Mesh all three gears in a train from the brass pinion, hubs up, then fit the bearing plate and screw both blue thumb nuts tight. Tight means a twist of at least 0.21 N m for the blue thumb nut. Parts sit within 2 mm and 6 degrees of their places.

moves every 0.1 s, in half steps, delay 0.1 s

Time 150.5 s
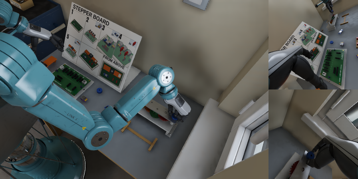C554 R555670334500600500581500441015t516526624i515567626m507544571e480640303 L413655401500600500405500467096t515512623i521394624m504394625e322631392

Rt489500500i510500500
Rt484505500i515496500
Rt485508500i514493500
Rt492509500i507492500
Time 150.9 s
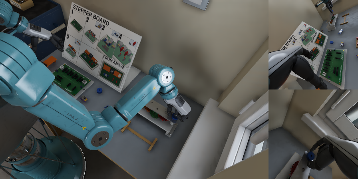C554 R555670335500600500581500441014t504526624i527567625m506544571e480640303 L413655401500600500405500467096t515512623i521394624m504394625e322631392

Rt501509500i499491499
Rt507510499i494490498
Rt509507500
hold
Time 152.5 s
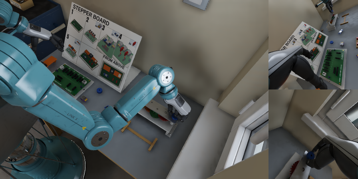C554 R555670335500600500581500441016t517525624i515568626m507544571e480640303 L413655401500600500405500467096t515512623i521394624m504394625e322631392

Rt485503500i513497500
Rt483507500i515493500
Rt489509500i510492500
Rt498509500i502492499
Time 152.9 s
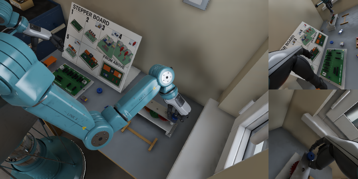C554 R555670334500600500581500441011t500528624i530565626m506544571e480640303 L413655401500600500405500467096t515512623i521394624m504394625e322631392

Rt506510499i496490498
Rt508510499i494490497
Rt508505500i495493498
Ri495494498
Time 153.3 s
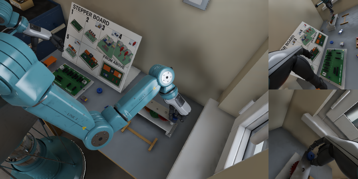C554 R555670334500600500581500441002t501535624i529559625m506544571e480640303 L413655401500600500405500467096t515512623i521394624m504394625e322631392

Rt509504499i495495498
Rt510504499i494495498
Rt511505498i493495497
Rt512506498i493494497
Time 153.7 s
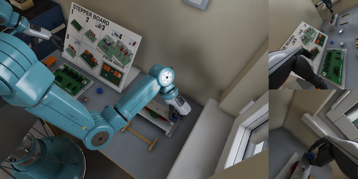C554 R555670334500600500581500441007t504531624i525562626m506544571e480640303 L413655401500600500405500467096t515512623i521394624m504394625e322631392

Rt512507498i493493498
Rt511509498i495492498
Ri497491498
Rt505500500i498501500
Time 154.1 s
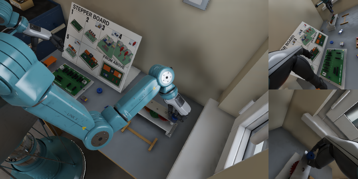C554 R555670334500600500581500441012t513527625i516565626m506544571e480640303 L413655401500600500405500467096t515512623i521394624m504394625e322631392

Rt503497499i498504500
Rt502496499i499504499
Rt496498499i504503499
Rt488502500i511499500
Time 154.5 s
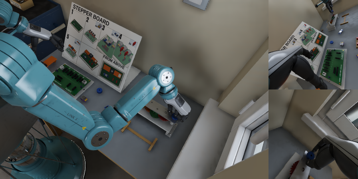C554 R555670335500600500581500441017t516524624i515568625m507544571e480640303 L413655401500600500405500467096t515512623i521394624m504394625e322631392

Rt483506500i515495500
Rt486508500i513493500
Rt495509500i506492500
Rt503510500i498491499
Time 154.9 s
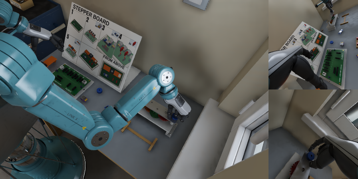C554 R555670334500600500581500441009t498529624i531563625m506544571e480640303 L413655401500600500405500467096t515512623i521394624m504394625e322631392

Rt508510499i494490498
Rt508506500
Rt508505500i495493498
Rt509505500i495494498
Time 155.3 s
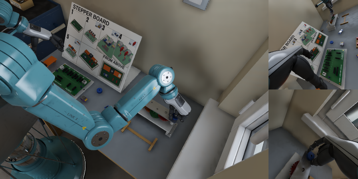C554 R555670334500600500581500441003t501534624i529560626m506544571e480640303 L413655401500600500405500467096t515512623i521394624m504394625e322631392

Rt510505499i494494498
Rt511505498i493494497
Rt512505498i493494497
Rt512506498i493493497
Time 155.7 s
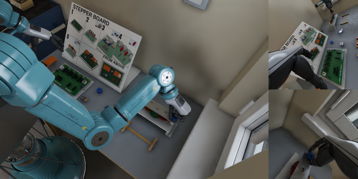C554 R555670334500600500581500441008t505531624i524563626m506544571e480640303 L413655401500600500405500467096t515512623i521394624m504394625e322631392

Rt511508498i494492498
Rt510509498
Rt505500500i497500500
Rt504497500i499503500
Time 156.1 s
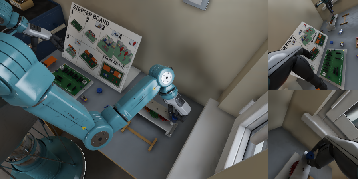C554 R555670334500600500581500441011t514528625i516565626m506544571e480640303 L413655401500600500405500467096t515512623i521394624m504394625e322631392

Rt503496499i499504499
Rt499497499i502503499
Rt491500500i508501500
Rt485504500i514496500
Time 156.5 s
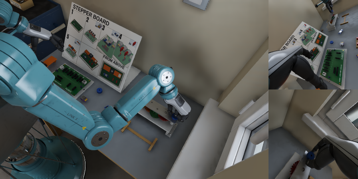C554 R555670335500600500581500441017t515524624i516569625m507544571e480640303 L413655401500600500405500467096t515512623i521394624m504394625e322631392

Rt484508500i515493500
Rt491508500i509492500
Rt500509499i501491499
Rt506510499i495490498
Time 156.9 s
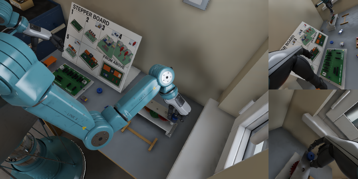C554 R555670335500600500581500441007t498531624i532562626m506544571e480640303 L413655401500600500405500467096t515512623i521394624m504394625e322631392

Rt508510499i494490498
Rt508505500i495493498
Rt509504500i495494498
Rt509504499i493494497
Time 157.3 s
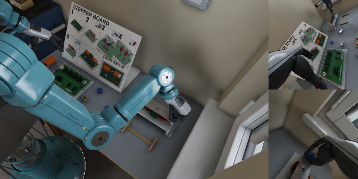C554 R555670335500600500581500441003t502534624i529560626m506544571e480640303 L413655401500600500405500467096t515512623i521394624m504394625e322631392

Rt510505498i493494497
Rt510505498i492494497
Rt511506498i493493497
Rt511508498i494492498
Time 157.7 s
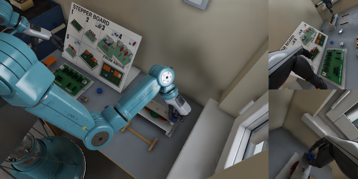C554 R555670334500600500581500441008t507530624i523563626m506544571e480640303 L413655401500600500405500467096t515512623i521394624m504394625e322631392

R500500500t509509498i495492498
Ri498491498
Rt503498500i498502500
Rt502496500i499505500
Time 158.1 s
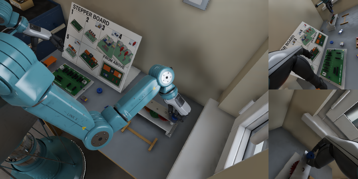C554 R555670334500600500581500441011t515528625i515565626m506544571e480640303 L413655401500600500405500467096t515512623i521394624m504394625e322631392

Rt501496499i500505499
Rt494498499i506502499
Rt486502500i512498500
Rt483506500i515494500
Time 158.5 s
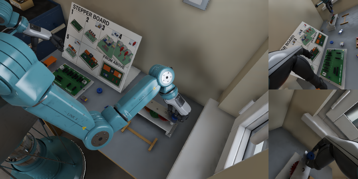C554 R555671334500600500581500441017t513524624i518569625m506544571e480640303 L413655401500600500405500467096t515512623i521394624m504394625e322631392

Rt488509500i511492500
Rt496509500i504492500
Rt504510500i497491499
Rt508510499i494490498
